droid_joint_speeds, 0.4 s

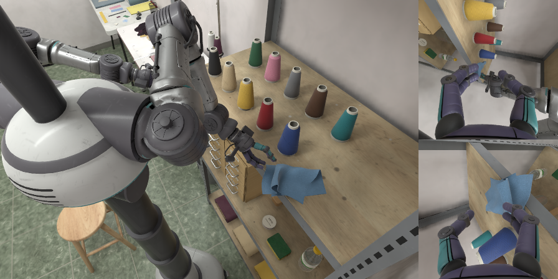R joints 112 -23 -12 133 -78 -32 19, 171 -324 85, -18 -83 -53, 13 51 -85, 37, tips 0 -25 96, 8 24 97, -8 24 97. L joints 90 44 67 122 -8 3 87, 307 -22 173, 22 -92 -34, 8 -33 94, 25, tips 0 19 96, 8 -18 96, -8 -18 97. Torso joints 768. Camera -204 -333 613, 59 25 -77, 30 -95 -8

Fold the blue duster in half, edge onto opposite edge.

[-0.99, 0.02, 0.33, -0.84, 0.18, -1.16, 0.20, 0.55, 0.000, 0.000, 0.000, 0.000, 0.000, 0.000, 0.000, 0.000, 0.000, 0.00, 0.00, 0.00, 0.00, 0.00, 0.00, 0.00, 0.69, 0.000, 0.000, 0.000, 0.000, 0.000, 0.000, 0.000, 0.000, 0.000, 0.000]
